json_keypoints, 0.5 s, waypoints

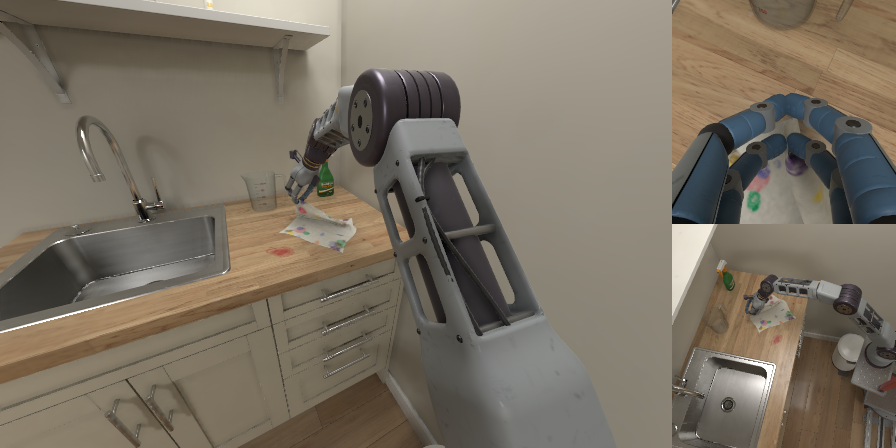R 1095 122 1009, 43 34 -83, 61 -80 -1, 0, tips 18 -3 147, 18 7 148, -18 9 148, -18 -5 147. Base. Head -14 28. Camera 332 168 1294, 86 -22 -47, -25 -97 0
{"arm": {"points": [1042.9, 81.1, 1108.8, 1088.9, 130.3, 1008.9, 1101.0, 114.4, 1008.7], "thumb": [18.4, -2.5, 147.1], "index": [18.4, 6.5, 148.4], "middle": [-18.4, 8.5, 148.2], "ring": [-18.4, -5.1, 147.1]}, "base": [0.0, 0.0, 0.000], "head": [-0.249, 0.486]}

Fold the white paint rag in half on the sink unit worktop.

{"arm": {"points": [1055.0, 78.9, 1121.2, 1097.3, 131.1, 1021.3, 1110.5, 116.1, 1021.1], "thumb": [18.4, 26.8, 127.1], "index": [18.4, -36.3, 116.6], "middle": [-18.4, -33.7, 117.7], "ring": [-18.4, 34.9, 117.7]}, "base": [-0.1, 0.1, 0.000], "head": [-0.251, 0.487]}
